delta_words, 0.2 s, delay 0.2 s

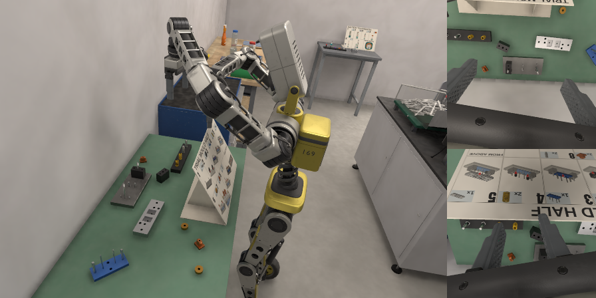R -6 607 1125, 0 100 0, 11 0 -99, 44. L -123 411 981, 0 100 0, -31 0 -95, 110. Base. Camera 910, 5 55 83, 100 -9 0

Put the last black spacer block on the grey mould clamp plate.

R right 0 L right 0 tipaway 0 B486501390
